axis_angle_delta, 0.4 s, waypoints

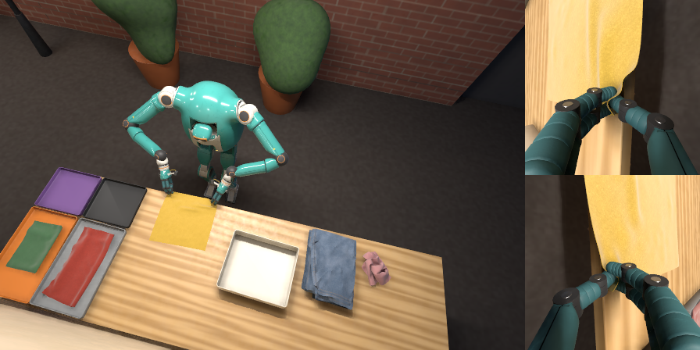R 453 -142 823, 63 35 -70, 75 0 67, 0, tips 0 -4 146, 12 0 146, -12 6 147. L 453 144 823, 63 -34 -70, -74 0 -67, 0, tips 0 5 146, 12 -3 147, -12 -5 147. Base. Camera 1102 514 2483, -48 -6 -87, -23 97 5

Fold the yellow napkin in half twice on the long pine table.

right position: 0.1 0.0 0.8; rotation: 0.03 -0.69 0.72 0.7; thumb: 0.0 2.7 -1.8; index: 0.0 -1.9 -1.1; middle: 0.0 -2.3 -1.3
left position: 0.0 0.0 0.8; rotation: 0.00 -0.99 0.11 0.5; thumb: 0.0 -2.6 -1.7; index: 0.0 2.1 -1.2; middle: 0.0 2.3 -1.3
base: 0.1 0.0 0.0
